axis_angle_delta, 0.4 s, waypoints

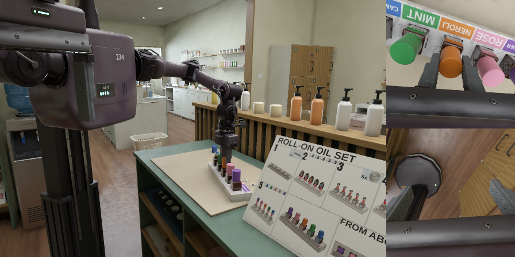R 402 -401 426, 0 0 -100, 0 -100 0, 110. L 367 371 109, 0 0 -100, 76 -65 0, 30. Base. Camera 666 -571 478, -42 88 -23, 90 43 -1

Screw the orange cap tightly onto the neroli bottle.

right position: 0.0 0.0 0.0
left position: 0.1 0.0 -0.2; rotation: 0.00 0.00 -1.00 48.7; gripper: 2.2
base: 0.0 0.0 0.0
